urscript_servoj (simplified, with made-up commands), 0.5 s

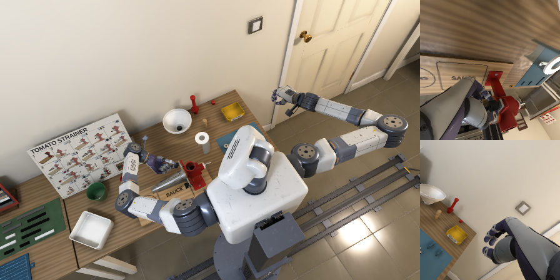R joints 80 101 -96 126 48 -21 40, 477 -397 1124, 37 8 -93, 91 19 38, 8, tips 15 35 125, 23 59 125, 6 59 125, -10 40 66, -22 39 60. L joints 49 39 -63 59 113 -100 67, 466 197 970, -62 -79 3, 7 -2 100, 12, tips 15 -27 124, 15 -63 125, 6 -45 63, -10 -43 55, -22 -42 51. Torso joints 840. Base. Camera -215 212 2270, 48 -16 -86, -43 -90 -7
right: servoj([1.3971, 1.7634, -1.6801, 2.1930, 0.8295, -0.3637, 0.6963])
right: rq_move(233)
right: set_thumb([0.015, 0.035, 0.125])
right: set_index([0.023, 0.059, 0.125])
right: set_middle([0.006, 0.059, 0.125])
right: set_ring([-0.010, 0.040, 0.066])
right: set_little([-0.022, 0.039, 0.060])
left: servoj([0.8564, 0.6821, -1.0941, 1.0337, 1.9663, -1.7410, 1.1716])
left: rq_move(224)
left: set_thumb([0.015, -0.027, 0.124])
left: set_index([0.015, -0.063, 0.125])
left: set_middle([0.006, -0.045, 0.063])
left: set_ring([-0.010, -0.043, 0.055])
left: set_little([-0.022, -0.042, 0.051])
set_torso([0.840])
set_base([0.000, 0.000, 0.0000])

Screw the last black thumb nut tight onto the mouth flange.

right: servoj([1.3961, 1.7641, -1.6798, 2.1918, 0.8319, -0.3612, 0.6940])
right: rq_move(232)
right: set_thumb([0.016, 0.035, 0.125])
right: set_index([0.024, 0.059, 0.125])
right: set_little([-0.021, 0.039, 0.060])
left: servoj([0.7787, 0.8344, -1.0257, 1.3486, 1.8532, -1.4605, 1.1040])
left: rq_move(255)
left: set_thumb([0.017, -0.046, 0.118])
left: set_index([0.019, -0.046, 0.120])
left: set_ring([-0.010, -0.044, 0.055])
left: set_little([-0.022, -0.041, 0.051])
set_base([0.000, 0.000, -0.0003])
